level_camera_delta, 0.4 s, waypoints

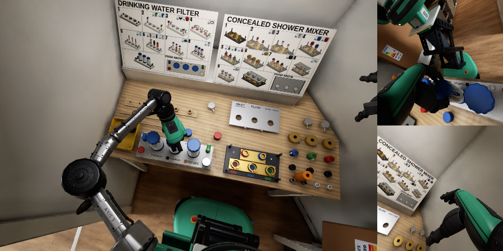R 482 559 267, 6 98 20, 25 -21 95, 96, tips 15 -12 123, 21 106 124, 4 106 125, -13 107 122, -28 104 102. L -73 846 220, -1 100 1, -44 -1 90, 47, tips 15 -15 124, 24 -77 125, 5 -78 126, -11 -43 56, -22 -42 51. Base. Camera 1023, -1 95 32, 100 1 0

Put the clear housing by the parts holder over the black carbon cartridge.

R500499500 L501500500499583502485t502462488i498519496m500520494r500500500l501500500 B500500500
